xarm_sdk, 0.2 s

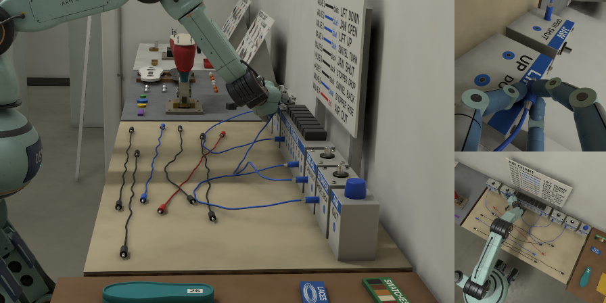R 670 268 892, 41 84 -36, 30 25 92, 9, tips 0 -13 146, 13 3 145, -4 11 144. Base. Camera 401 -1763 1344, 7 96 -28, 100 -6 2
arm.set_servo_cartesian([670.2, 268.0, 891.8, 111.3, -8.5, 150.5])
arm.set_gripper_position(55)
arm.move_thumb(0.0, -12.6, 146.0)
arm.move_index(13.1, 3.2, 145.5)
arm.move_middle(-3.6, 11.0, 143.8)
base.move(0.0, 0.0, 0.0)

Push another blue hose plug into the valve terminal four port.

arm.set_servo_cartesian([671.2, 268.4, 893.8, 111.2, -8.4, 150.2])
arm.set_gripper_position(0)
arm.move_thumb(0.0, 2.1, 138.0)
arm.move_index(-10.8, -3.7, 131.5)
arm.move_middle(11.3, -2.1, 131.9)
base.move(-0.1, 0.0, 0.0)
